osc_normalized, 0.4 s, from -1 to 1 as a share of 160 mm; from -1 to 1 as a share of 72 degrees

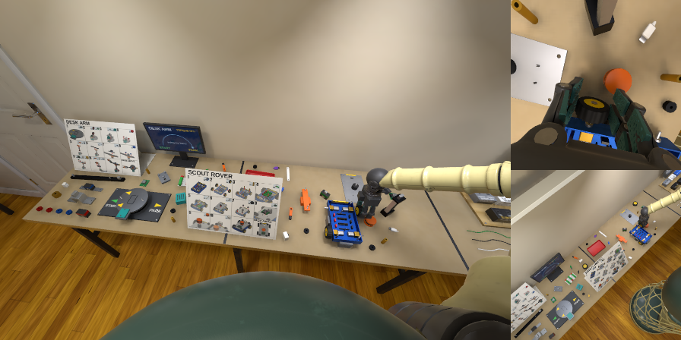R 544 -621 825, -4 -13 -99, -95 30 0, 54. Base. Camera 129 -16 1674, 66 -12 -74, -18 -98 0

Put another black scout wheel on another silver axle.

[0.016, 0.049, -0.007, 0.000, 0.000, 0.000, 0.20, 0.000, 0.000, -0.001]
